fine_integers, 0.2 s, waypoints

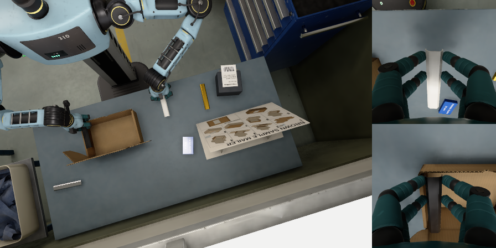R 348 -108 121, 0 -1 -100, 0 100 -1, 22, tips 18 -19 130, 19 19 131, -19 19 131, -19 -19 131. L 306 284 101, 1 0 -100, 2 100 0, 22, tips 19 19 130, 19 -19 131, -19 -19 131, -19 19 131. Base. Camera 601 321 1110, -12 4 -99, 28 96 0
34805,-10798,12107,-5,31400,-144,2155,1836,-1920,13026,1857,1854,13068,-1857,1898,13087,-1857,-1868,13112,30610,28429,10109,346,31358,58,2159,1854,1906,13037,1857,-1872,13102,-1857,-1902,13072,-1857,1871,13097,0,0,0

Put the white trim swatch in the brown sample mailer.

37336,-7105,9027,-26,31340,-38,687,1836,-1640,12971,1857,1220,12877,-1857,1336,12893,-1857,-1163,12878,31792,25041,11775,238,31382,32,666,1854,1528,12921,1857,-1165,12874,-1857,-1328,12833,-1857,1164,12873,-10,0,1
